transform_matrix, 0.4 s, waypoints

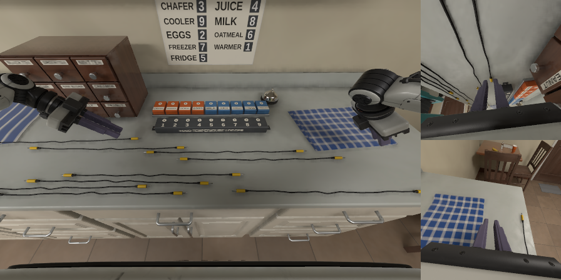R 456 -547 87, 1 -71 -70, -100 -1 0, 17. L 525 346 46, 3 -71 -71, 100 4 0, 17. Base. Head 0 50. Camera 147 0 450, 64 0 -77, 0 -100 0
right matrix: 0.009 -1.000 0.011 0.456 -0.705 -0.014 -0.710 -0.547 0.710 -0.001 -0.705 0.087; gripper: 0.017
left matrix: -0.033 0.999 0.029 0.525 0.707 0.044 -0.706 0.346 -0.706 -0.003 -0.708 0.046; gripper: 0.017
base: 0.000 0.000 0.000
head: -0.001 0.873

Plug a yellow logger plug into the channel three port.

right matrix: 0.010 -1.000 0.011 0.456 -0.705 -0.014 -0.709 -0.548 0.709 -0.001 -0.705 0.087
left matrix: -0.025 0.999 0.026 0.527 0.708 0.036 -0.705 0.306 -0.705 0.001 -0.709 0.021
